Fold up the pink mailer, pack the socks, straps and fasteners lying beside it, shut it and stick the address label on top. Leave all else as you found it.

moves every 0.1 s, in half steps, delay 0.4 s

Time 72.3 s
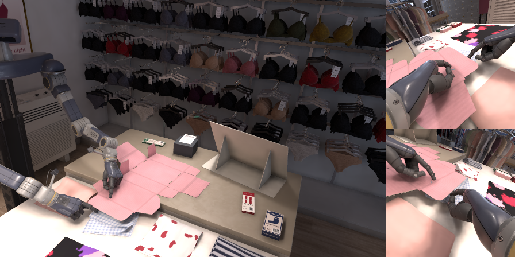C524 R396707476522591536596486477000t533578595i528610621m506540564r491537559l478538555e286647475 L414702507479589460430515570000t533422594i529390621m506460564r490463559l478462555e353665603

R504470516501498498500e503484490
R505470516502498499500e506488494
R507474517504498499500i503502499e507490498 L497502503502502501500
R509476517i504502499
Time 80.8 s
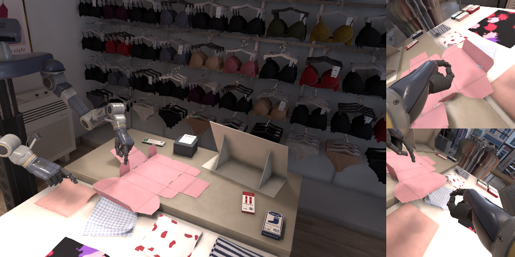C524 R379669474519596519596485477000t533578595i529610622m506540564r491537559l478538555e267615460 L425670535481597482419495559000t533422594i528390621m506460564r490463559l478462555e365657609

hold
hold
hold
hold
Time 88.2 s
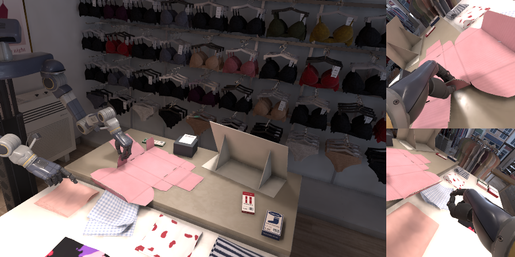C524 R379669474519596519596486477000t533578595i529610622m506540564r491537559l478538555e267615460 L422684557499600497410501544000t515461624i525450625m505448625r490458556l478458551e353671621

hold
R507516504502496499500
R519536506507490498500
R529552507511486497500e534560512
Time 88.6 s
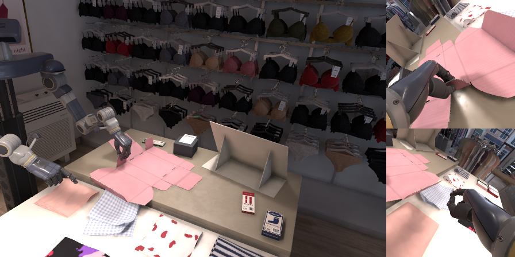C524 R379669474519596519596486477000t533578595i529610622m506540564r491537559l478538555e267615460 L421684557498600497410500544000t515461624i525450625m505448625r490458556l478458551e353671621

R534560504511484497500e540568519
R538562505512482495500e546574527
R538564507512482495500e553570533
R536562507511484497500
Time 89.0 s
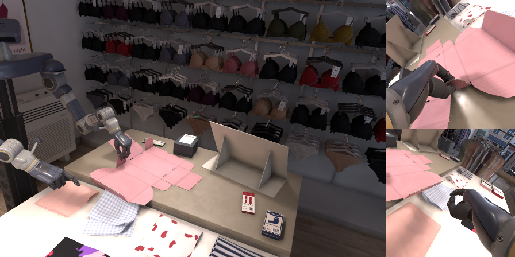C524 R382674474518595524597486482000t533578595i529610622m506540564r491537559l478538555e269619461 L421684557498600497410500544000t515461624i525450625m505448625r490458556l478458551e353671621

R534558506509484497500 Li494516492
R530552503509486497500
R522542503507488496500
R512524502
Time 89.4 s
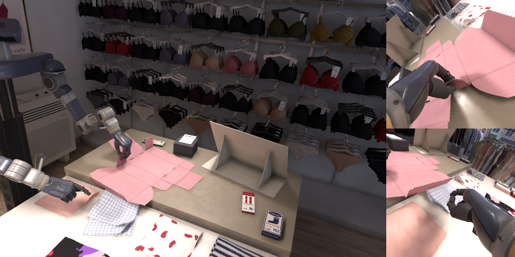C524 R390688476517592535599485493000t533578595i529610622m506540564r491537559l478538555e279634466 L421684557498600497410500544000t515461624i525450625m505448625r490458556l478458551e353671621

hold
R498498501
R496498501500500500500
R498498501
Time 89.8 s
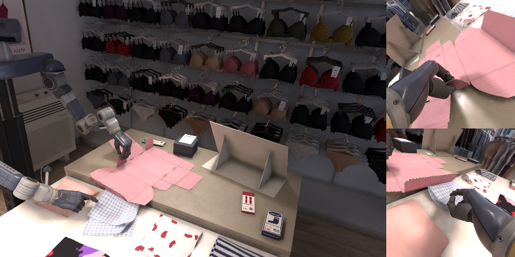C524 R397699476515589543598483502000t533578595i529610622m506540564r491537559l478538555e291643474 L421684557498600497410500544000t515461624i523450625m505448625r490458556l478458551e353671621

L499498502
R499492504 L500498500
R497470503 L504502495502500499500
R496446505 L508508486503500497500
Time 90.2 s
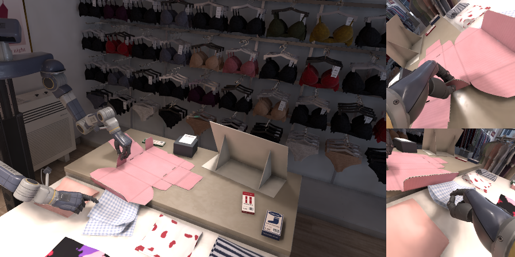C524 R397699476515589543598483502000t533578595i529610622m506540564r491537559l478538555e292644475 L421684557498600497410500544000t515461624i523450625m505448625r490458556l478458551e353671621

R492430514e478468475 L510510480503498497500
R483424528e468464469 L510508480
R469430555498500501500e455468470 L508508480501498498500
R464444577495502503500e454466473 L507508483
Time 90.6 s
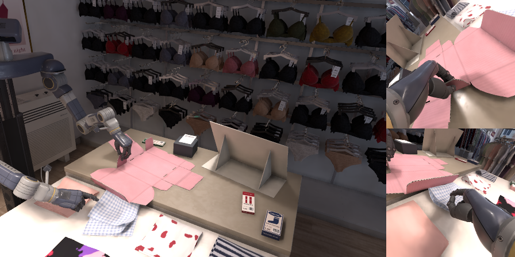C524 R397695476515589543598483502000t533578595i529610622m506540564r491537559l478538555e292643474 L422685556499600498410500544000t515461624i523450625m505448625r490458556l478458551e353670621

R480470580484510505500e482442476 L504504493
R501492571472516508500e522414482 L501500498500500500500
R512502564468516509500e552398493
R515504555468516509500e565408507
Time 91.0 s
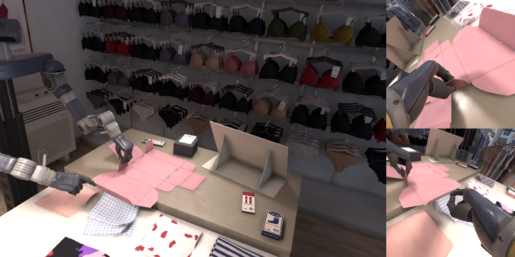C524 R392680485515590542599483502000t533578595i529610622m506540564r491537559l478538555e284636468 L425687551500600499409500542000t515461624i523450625m505448625r490458556l478458551e355669618

R514502538475514505500e558444516 Le505496504
R507498519487508502500
hold
hold
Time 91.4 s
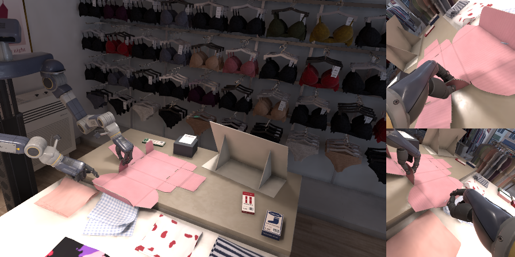C524 R392679499512597521599488495000t533578595i529610622m506540564r491537559l478538555e286618464 L425688551500600500409500542000t515461624i523450625m505448625r490458556l478458551e356668617

hold
hold
R496524501
R492546500
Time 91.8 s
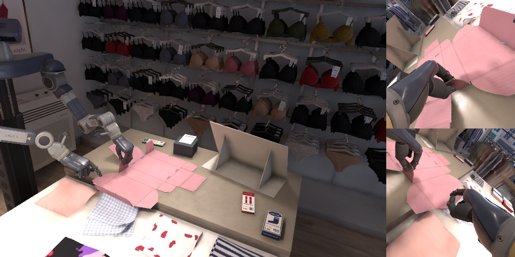C524 R393679502511599511599490491000t533578595i529610622m506540564r491537559l478538555e293611466 L425688551500600499409500542000t515461624i523450625m505448625r490458556l478458551e356668618

R491544489501496498500
R492530479501492498500
R491518476500494500500e494502498
R487512479e492500498
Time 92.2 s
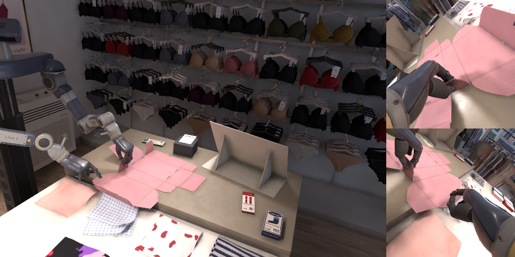C524 R393683502511599511599490491000t533578595i529610622m506540564r491537559l478538555e293612466 L425688551500600499409500542000t515461624i523450625m505448625r490458556l478458551e356668618

R487510481e490504497
R486512483e490508497
R488514486e492508498 L501498502
R491516489i499500500e498508499 L501498502
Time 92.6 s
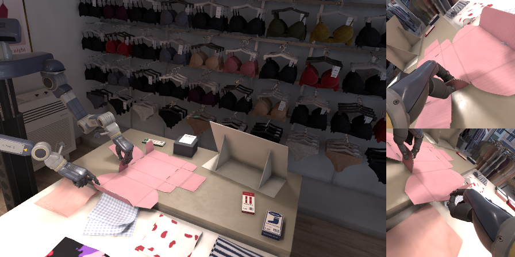C524 R391689497511599512599490494000t533578595i529610622m506540564r491537559l478538555e291616465 L425688551500600499409500542000t515461624i523450625m505448625r490458556l478458551e356668618

R494518492 L502500507
R497518495i499500500 L503500509
R498520499500500500500 L505500512
R499522504i499499500 L506500514
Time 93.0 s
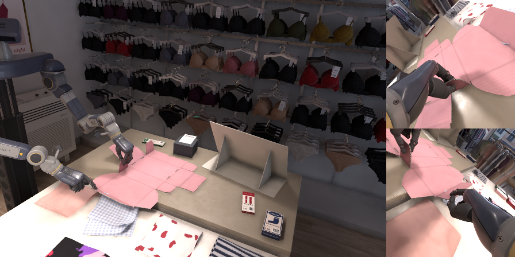C524 R389692493511599512599489494000t533578595i530611621m506540564r491537559l478538555e288617465 L425688551500600499409500542000t515461624i523450625m505448625r490458556l478458551e356668618

R500522506 L504500516
R500522506i498497500 L504500514
R500524506i498497501 L505500512
R502522507i498497501 L505498512
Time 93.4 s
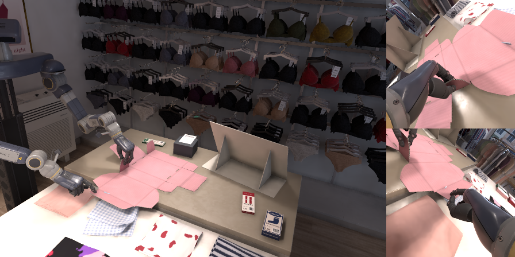C524 R389696492512599512599489495000t533578595i530612621m506540564r491537559l478538555e288619465 L426688552500600499409500542000t515461624i523450625m505448625r490458556l478458551e356668618

R503522509i498497501 L503498509
R503520509i498497501 L502500507
R500512506i498496501
Ri499498501
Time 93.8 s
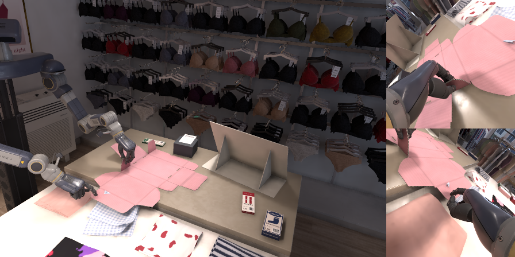C524 R389701493512599512599489495000t533578595i529611620m506540564r491537559l478538555e289623466 L427688554500600499409500542000t515461624i523450625m505448625r490458556l478458551e356668619

L499500502
Ri500498502
Ri500496502
Ri500497501
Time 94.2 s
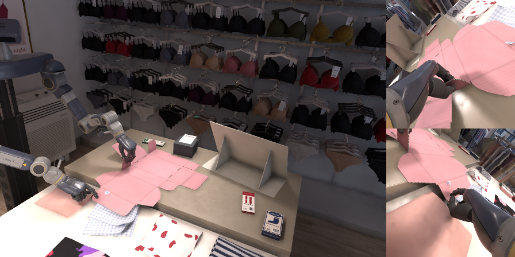C524 R390705494512599512599489495000t533578595i528610621m506540564r491537559l478538555e290626467 L428688555500600499409500542000t515461624i523450625m505448625r490458556l478458551e356668620

R499498502 Li495517491
R499486504e506486500
R498474506i500499501e505478497
R497468510 L498496501502500499500
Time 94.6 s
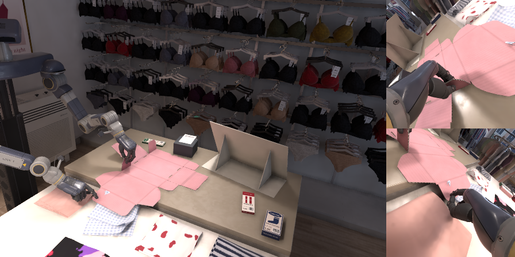C524 R390705494512599512599489494000t533578595i528609622m506540564r491537559l478538555e290626467 L428688555500600499409500542000t515461624i523450625m505448625r490458556l478458551e356668620

R497466510i501501500 L498492499506500495500
R503464511i501501499 L497488497507500496500
R512464514i501502499 L497488497507500496500
R522472523498502499500 L498490499507500496500
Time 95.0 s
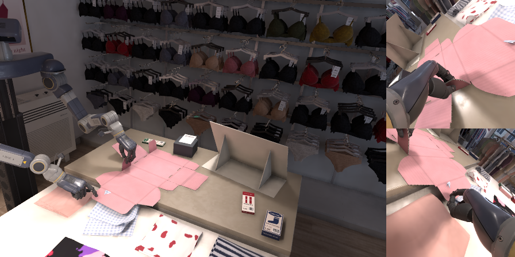C524 R390701495511599512599489495000t533578595i528608622m506540564r491537559l478538555e290624466 L428688555500600500409500542000t515461624i524450625m505448625r490458556l478458551e356668620

R529482530498504499500e539494516 L499492502507500496500
R534494533498506501500e542498519 L500492500507500496500
R538502534496508501500e545508524 L498490499506500495500
R536504534496508499500e542512525
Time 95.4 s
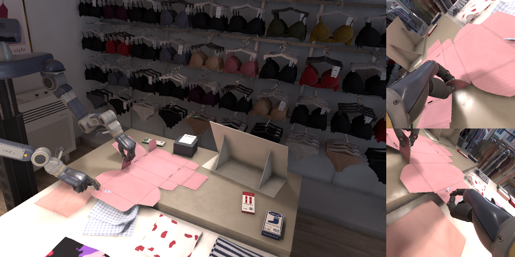C524 R392694497511599512599489494000t533578595i529609622m506540564r491537559l478538555e291620466 L428686555503600505409501542000t515461624i524450625m505448625r490458556l478458551e357667619

R531502530496508499500
R517500520
hold
hold
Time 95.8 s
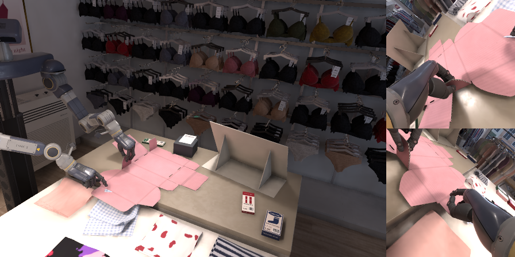C524 R399693504512599509599489490000t533578595i529610621m506540564r491537559l478538555e299620470 L428684555506599510409501542000t515461624i524450625m505448625r490458556l478458551e358666618

hold
hold
R498500501
R496500501
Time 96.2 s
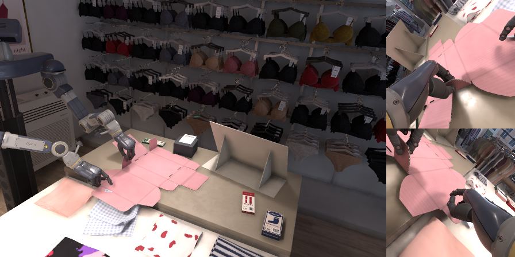C524 R403694507512599508599489487000t533578595i529610621m506540564r491537559l478538555e304621473 L428684555506599510409501542000t515461624i524450625m505448625r490458556l478458551e358666618

R496500499
hold
hold
hold
R496510501502500501500
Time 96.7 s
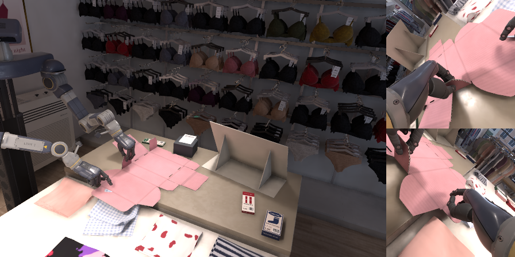C524 R403694507512599508599489487000t533578595i529610621m506540564r491537559l478538555e304621473 L428684555506599510409501542000t515461624i524450625m505448625r490458556l478458551e358666618

R494520500
R492524500504500499500
R492522500
R491518495502500499500
R490512491
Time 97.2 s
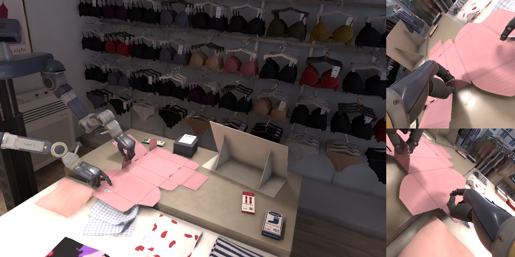C524 R402695507512599508599489487000t533578595i529610621m506540564r491537559l478538555e304622473 L428684555506599510409501542000t515461624i524450625m505448625r490458556l478458551e358666618

R490506486
R488504486i499499500
R488502486
R490502484
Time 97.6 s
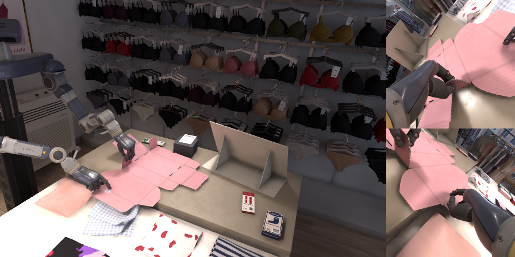C524 R401700506512599511599489487000t533578595i529610621m506540564r491537559l478538555e302626473 L428684555506599510409501542000t515461624i524450625m505448625r490458556l478458551e358666618

R491502481i497497501e497492497 L501498504502500499500
R492502479i495496502e497492497 L501498504
R491502476e495490494
R491502474i494496502e495492494 Lt505472487i495517492
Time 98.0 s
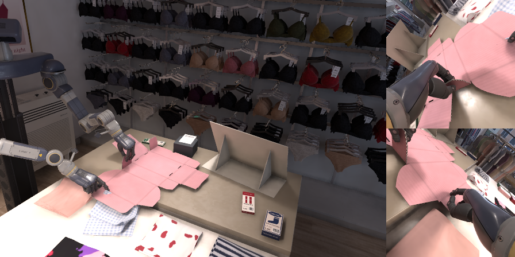C524 R399701504513599511599489487000t533578595i531612620m506540564r491537559l478538555e300626472 L428684555506599510409501542000t515461624i524451625m505448625r490458556l478458551e358666618

R491502476i494496502e495496496
R492502477i494496502
R493500481
R492500477
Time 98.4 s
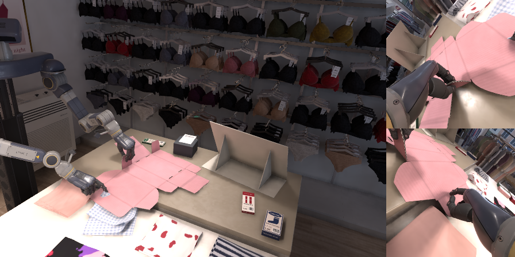C524 R398701500513599511599489488000t533578595i532612620m506540564r491537559l478538555e298625471 L428684554506599510409502542000t515462624i524451625m505448625r490458556l478458551e358666618

R491500474
R491500476i496498500
R490502484
R492500485i499500500
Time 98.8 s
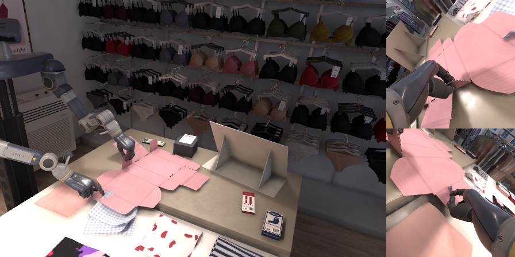C524 R397702496512599511599489488000t533578595i530609622m506540564r491537559l478538555e297624469 L428684554506599510409502542000t515462624i522450625m505448625r490458556l478458551e358666618

R492500485502500501500
R490500484504500499500
R492502485506500500500i500501499
R494500486506498500500i502501499e494504498
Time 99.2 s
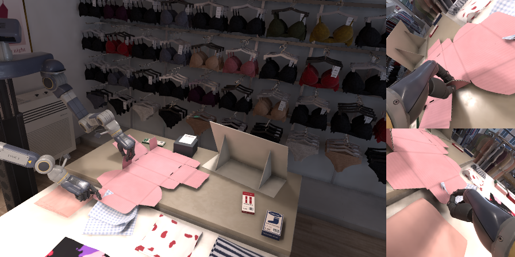C524 R395702491512599511599489487000t533578595i525607622m506540564r491537559l478538555e294623468 L428684555506599510409501542000t515462624i522450625m505448625r490458556l478458551e358666618

R492498485507498498500i504502499
R492498485507500498500
R494498494
hold
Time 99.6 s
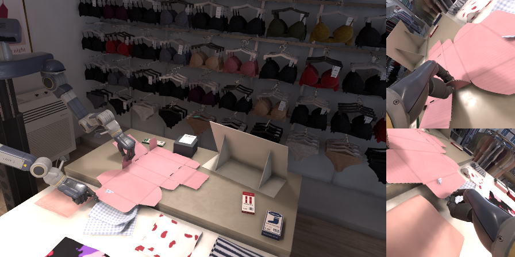C524 R394703488512598514599490487000t533578595i525608622m506540564r491537559l478538555e292624467 L428684555506599511409501542000t515462624i522450625m505448625r490458556l478458551e358666618

hold
hold
hold
hold
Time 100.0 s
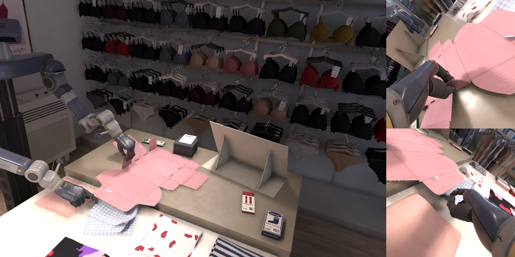C524 R393703484513597518599489487000t533578595i529610621m506540564r490537559l478538555e289626467 L428684555506599511409501542000t515462624i522450625m505448625r490458556l478458551e358666618

R499496504
Lt504472486i497516492
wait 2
R499476502
R503452503498498499500e504470495
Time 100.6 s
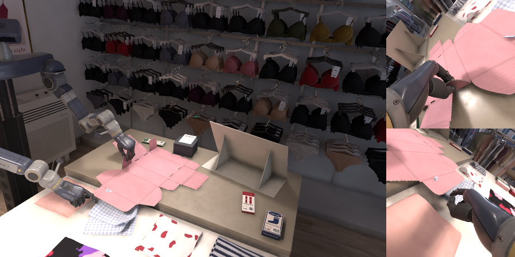C524 R393702485513597518599489487000t533578595i529610621m506540564r491537559l478538555e289626467 L428684555506599511409501542000t515462624i522450625m505448625r490458556l478458551e358666618

R510444509490486497500e511468497
R519450520483472495500e516484503
R527464529477462493500e520508510
R527482533471454491500e529520515
R529492536469452491500
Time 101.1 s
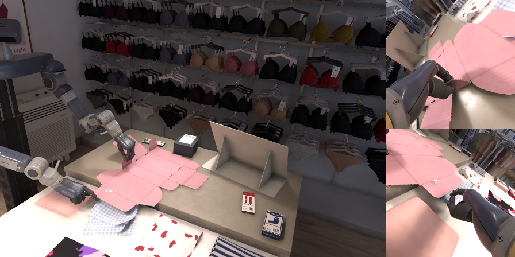C524 R393697485513598518599489487000t533578595i529610621m506540564r491537559l478538555e289622466 L428684555506599511409501542000t514461624i522450625m505448625r490458556l478458551e358666618

R529492534469452491500
R527490533469452491500
R527492533469450491500 Lt504473487m500513492
R528494532472450489500
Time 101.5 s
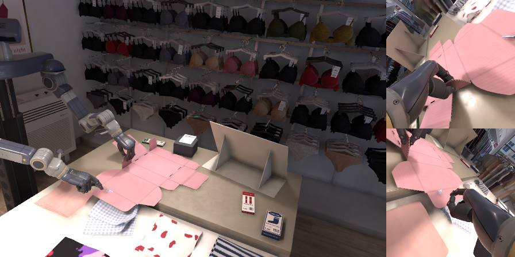C524 R399690490515599505597484517000t533578595i529610621m506540564r491537559l478538555e293621467 L428684555506599510409501542000t514461624i522450625m505448625r490458556l478458551e358666618

R531494530472452489500e539510529
R529492528469452491500 Li498516493m501514491
R527490527469452491500
R522492523473458492500
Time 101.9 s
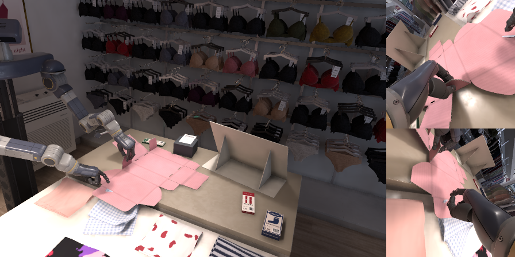C524 R406688496523597489583486554000t533578595i529610621m506540564r491537559l478538555e300626472 L428684555506599511409501542000t514461624i522450625m505448625r490458556l478458551e358666618

R519494520480468492500 Li499515493m499512493
R509494511489482495500
R501498504 L498498501500500500500
Lt503472487i495516492
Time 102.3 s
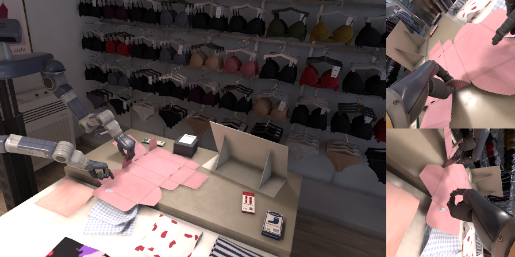C524 R414686502536591480557496582000t533578595i529610621m506540564r491537559l478538555e308627478 L428684555506599510409501542000t514461624i520450625m506449625r490458556l478458551e358666618

hold
hold
hold
hold
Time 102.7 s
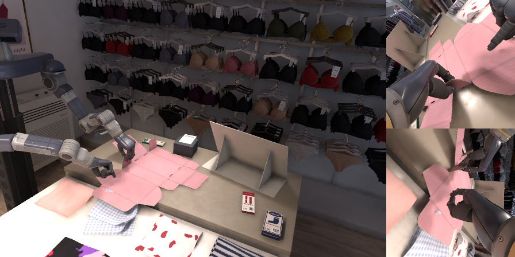C524 R417686504542588477543503590000t533578595i529610621m506540564r491537559l478538555e312628481 L428684555506599510409501542000t515462624i525451625m506449625r490458556l478458551e358666618

R496498501
hold
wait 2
Rt499498502i499500500
Rt499484516i496499501m500501502r500500501
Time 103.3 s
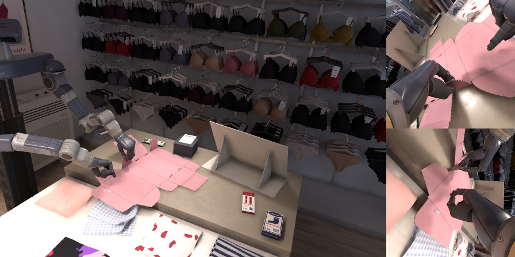C524 R417686504542588477543502590000t533578595i529610621m506540564r491537559l478538555e311628481 L428684555506599510409501542000t514462624i523451625m506449625r490458556l478458551e358666618

Rt494458529i491498502m500501505l500500501 Lt505472487
Rt489433528i490496503m501502508r500502505l501500503
Rt486428513i492496502r500501504l501501503
Rt488452500i495497501m500502505r500501504l501500502
Rt493475495m500502503l500500501
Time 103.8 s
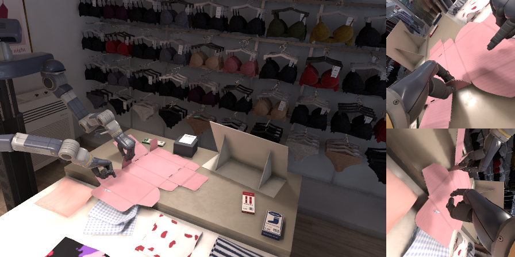C524 R417686504542588477544502590000t532569605i526610622m506541565r491537559l478538555e311628481 L428684555506599510409501542000t514462624i523451625m506449625r490458556l478458551e358666618

Rl500500501
Rr500501501
R498502499t499508501i500492502r499501502l500501502
R496512499i500489501
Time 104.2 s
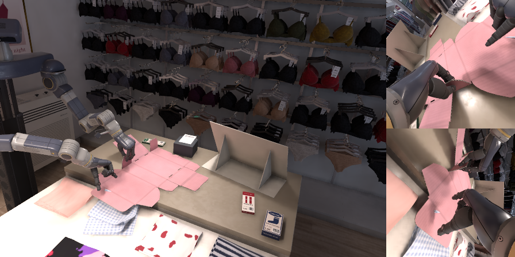C524 R417686504542588477544502590065t517494625i516606624m506543573r491539564l479538558e311628481 L428684555506599510409501542000t514462624i523451625m506449625r490458556l478458551e358666618

R496520499t500515501i500488501r500501501
R498520499t500512500i500489500
R498520499t500511500i500488500
R498520501t500512500i500488500e506506508
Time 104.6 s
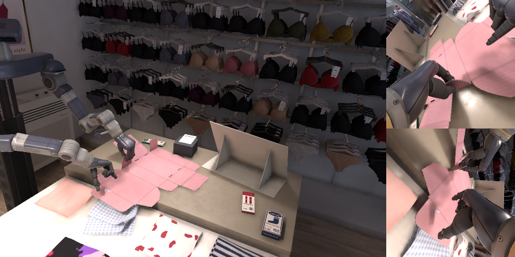C524 R417686504542588477544502590064t515494624i515600625m506544574r490540565l478539559e311628481 L428684555506599510409501542000t514462624i523451625m506448625r490458556l478458551e358666618

R498520501t500512500i500488500
R496520499t500510500i500488500
R496520501t500509500i500489500
R498520501t500507500i500495500
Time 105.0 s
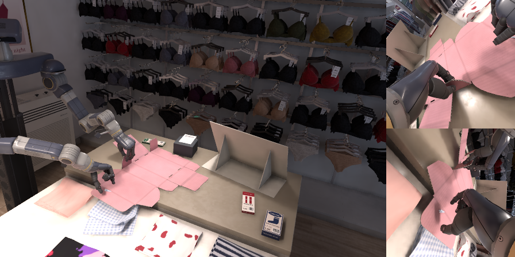C524 R417691504542588477543502590043t515507625i515587626m506544574r490540566l478539560e311631482 L428684555506599510409501542000t514462624i523451625m506449625r490458556l478458551e358666618

R498516499t500503500i500497500
Ri500497500
Rt500505499i501493499m500500499r500500499l501500498
Rt501509498i502489498m500500497r500500497l501500497
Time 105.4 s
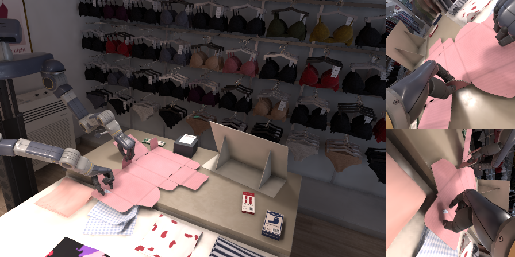C524 R417696504542588477543502590021t515521625i515570626m506544574r490540566l478539560e312633483 L428684555506599510409501542000t514462624i523451625m506448625r490458556l478458551e358666618

Rt500501500i500499500m500500501r499500500l501500500
Ri500503501r500500501l500500501
Rt500501501i500499501r500500502
Rt500504500i500498501
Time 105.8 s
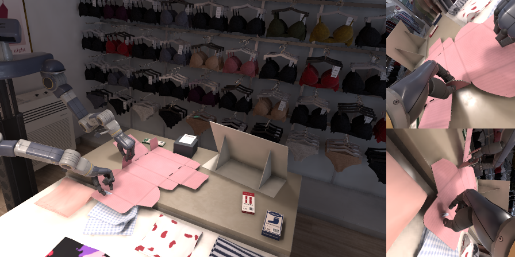C524 R417697504543587478544502590015t515526624i515567625m506544573r490540565l479539559e312634484 L428684555506599510409501542000t514462624i523451625m506448625r490458556l478458551e358666618

Rt500505500i500497500
Rt500505500i501495500
Rt500504500i501495500
R496506499t500505500
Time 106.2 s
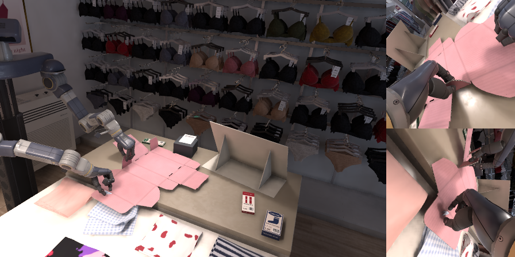C524 R417697503543588478544502590011t515528624i515564625m507544575r490540566l479539559e312634484 L428684555506599510409501542000t514462624i523451625m506448625r490458556l478458551e358666618

Rt500504500i501494500 Lt506471487
Rt500504500i501494500
Rt500505500i501493500
Ri501491499
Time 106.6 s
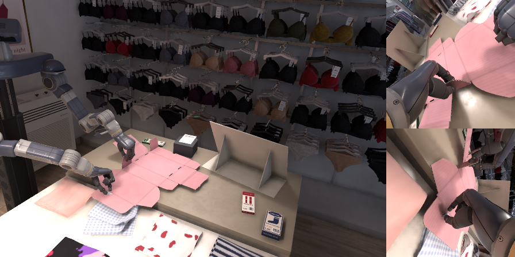C524 R417697504543588478544502590003t516534624i515561626m507544575r490540566l479539559e312634484 L428684555506599510409501542000t514462624i523451625m506448625r490458556l478458551e358666618

R494506494t499505500i501491498
R492506485t500506500i502491498
R491506481t500507500
R489508476t502505500i501495499
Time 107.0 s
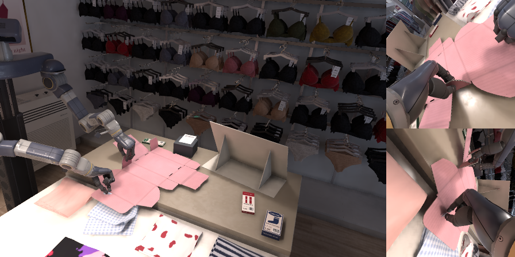C524 R417697504543587478544502590000t516539625i516557627m507544575r490540566l479539559e312634484 L428684555506599510409501542000t515462624i523451625m506448625r490458556l478458551e358666618

R489504474t502504498i502488496m500500499
R488506471t502509497i502483495m500499497r500500497l500500498
R489508474t502510496i503479493m500500497l501500497
R492506479m500500497r500500497
